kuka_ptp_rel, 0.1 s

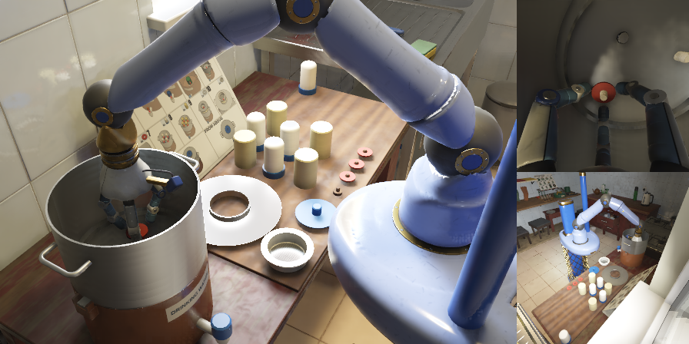R joints -40 43 1 84 -1 54 -45, 467 351 173, 0 0 -100, 5 100 0, 42, tips 0 -29 146, 25 15 147, -24 15 147. Torso joints 584. Base. Camera -144 671 805, 54 -57 -62, -73 -68 -1

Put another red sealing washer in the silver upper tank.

GRIP(47.5)
